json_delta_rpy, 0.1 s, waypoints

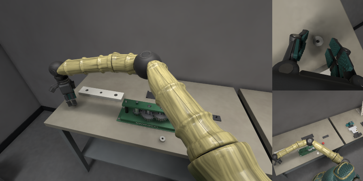R 825 222 51, 1 0 -100, 99 15 1, 54. Base. Head -14 40. Camera 133 -21 647, 74 -19 -65, -25 -97 0

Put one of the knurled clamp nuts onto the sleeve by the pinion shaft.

{"arm": {"position": {"x": 0.0, "y": 0.0, "z": -26.0}, "rotation": {"roll": 0.1, "pitch": -0.1, "yaw": -0.2}}, "base": {"forward": 0.3, "left": 0.0, "turn_left": 0.0}, "head": {"pan": 0.1, "tilt": 0.0}}
